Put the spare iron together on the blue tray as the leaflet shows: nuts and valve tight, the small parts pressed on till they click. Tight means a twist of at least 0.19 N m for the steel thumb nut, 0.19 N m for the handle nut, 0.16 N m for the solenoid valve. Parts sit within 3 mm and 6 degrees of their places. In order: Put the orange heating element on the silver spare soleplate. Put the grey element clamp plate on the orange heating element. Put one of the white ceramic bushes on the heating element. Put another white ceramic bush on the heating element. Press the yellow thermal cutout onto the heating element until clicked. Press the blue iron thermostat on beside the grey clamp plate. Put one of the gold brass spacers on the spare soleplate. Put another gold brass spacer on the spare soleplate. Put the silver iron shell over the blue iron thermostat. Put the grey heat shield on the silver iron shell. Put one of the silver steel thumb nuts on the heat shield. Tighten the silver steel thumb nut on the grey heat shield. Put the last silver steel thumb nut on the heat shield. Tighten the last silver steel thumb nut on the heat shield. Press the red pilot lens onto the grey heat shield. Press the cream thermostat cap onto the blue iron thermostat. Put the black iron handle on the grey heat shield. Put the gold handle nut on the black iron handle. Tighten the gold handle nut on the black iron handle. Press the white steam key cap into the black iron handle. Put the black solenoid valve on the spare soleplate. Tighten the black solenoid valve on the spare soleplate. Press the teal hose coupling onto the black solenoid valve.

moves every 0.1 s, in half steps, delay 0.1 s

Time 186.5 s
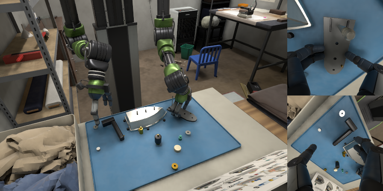C536 R452616378501600500519500598114t500434647i512566647m488563648e410575467 L541652412501600500570499571045t500531629i512469631m488469631e522576483

Rt500491499i500508499m500511499
Rm500506499
hold
hold
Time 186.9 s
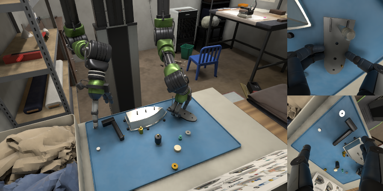C536 R452616378501600500519500598126t500425646i512573647m488574647e410575467 L541652412501600500570499571045t500531629i512469631m488469631e522576483

L500498502
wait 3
Rt500507500i500493500m500493500 Lt500490496i500508497m500508497
Rt500512500i500488500m500488500 L500500502t500498500i500502500m500502500
Ri500488500m500489500 Lt500501500i500499500m500499500
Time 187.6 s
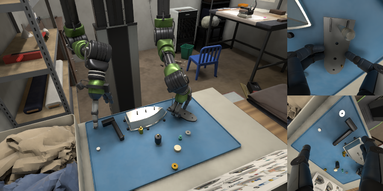C536 R452616378501600500519500598124t500429646i512569647m488570647e410575467 L541652412501600500570499571045t500531629i512469631m488469631e522576483

Rt500510499i500489499m500489499 Lt500503503i500497503m500497503
Rt500511500i500489500m500489500 Lt500504504i500496504m500496504
Rt500511500i500488500m500489500 Lt500504506i500495506m500495506
Rt500511500i500488500m500488500 Lt500506507i500496505m500496505
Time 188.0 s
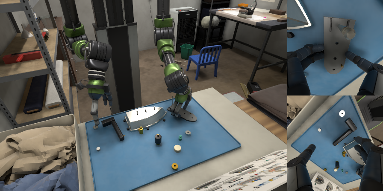C536 R452616378501600500519500598095t500443646i512554647m488555647e410575467 L541652412501600500570499571050t500533631i512465634m488465634e522576483

Rt500511499i500488496m500488497 Lt500507507
Rt500511495i500488491m500488493 Lt500506505
Rt500512489i500492491m500488487 Lt500504503
Rt500506492i500496493m500496493
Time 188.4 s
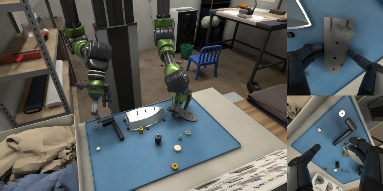C536 R452616378501600500519500598061t500459641i512537639m488537640e410575467 L541651412501600500570499571060t500539638i512462638m488462638e522576482

Rt500504493i500497493m500497493
Rt500502498i500499500m500501500 Lt500503501
Rt500507498i500496499m500495498
Rt500502499i500499500m500499500 Lt500503500
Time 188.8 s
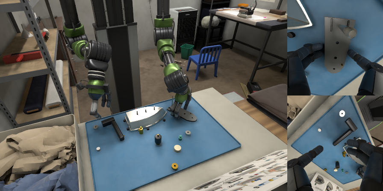C536 R452616378501600500519500598053t500464635i512535636m488535635e410575467 L541651412502600501570498571060t500539638i512462638m488462638e522576482

Rt500505499i500495498m500496499
Rt500508497i500493497m500494498
Rt500499498i500501498m500501498 Lt500502500
R512502505500502500500t500498500i500502500m500501500 L505496507498502502500
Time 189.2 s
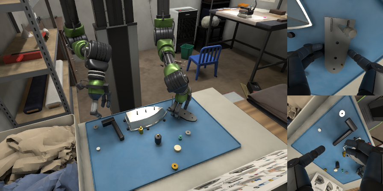C536 R452616378501600500519500598042t500471633i512529633m488530633e410575467 L541651412501600500570499571060t500539638i512462638m488462638e522576482

R535506511500506500500t500494499i500505500m500504500 L519478512494506503500t500502500
R564512522500510500500t500497499 L540452520490510503500t500501499
R591516533500514500500 L565426532492514501500t500499499
R609522542500518500500 L580412544496514500500t500498499
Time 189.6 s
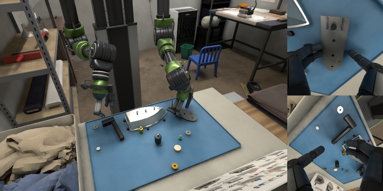C536 R461618381501600500524500597051t500465632i512534633m488533633e411576463 L547645414500600496574503568061t500540637i512462638m488462638e522577489

R618522549500520500500 L588408550500512500500
R620524553500522500500 L590412550502510500500
R617522555500520500500 L592418553504508498500
R617520555500520498500 L594422553506508499500
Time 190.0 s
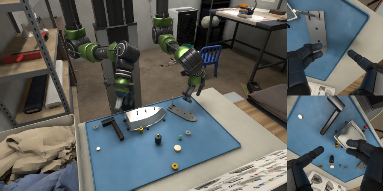C536 R482622389500600499536501593052t500465632i512534633m488534633e418577454 L563629423499600496578503562060t500539637i512462638m488462638e521577495

R618518553500520498500 L594420553506508499500
R620518549500522498500 L596416553504510498500
R620518547502522498500 L596414551502510496500
R620520547502520498500 L594416549502510496500
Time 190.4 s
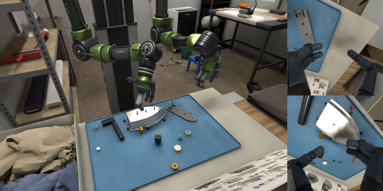C536 R503626398501600499548501588052t500465632i512534633m488534633e433575448 L579615432499600499582502558060t500539637i512462638m488462638e521577494

R618520547502520498500 L588422544502510496500
R616522547500520500500 L577430537500508496500
R616522545500520500500 L560444530500506498500
R613532543500520498500 L538460522500504498500
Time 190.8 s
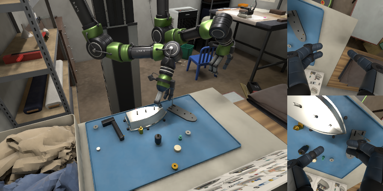C536 R524630406500600499558501581052t500465632i512534633m488534633e452570445 L594603439500600499584501554060t500539637i512462638m488462638e524577490

R603550542502520498500 L519478512
R579568535500520498500
R550578527500518498500
R523574514500512498500
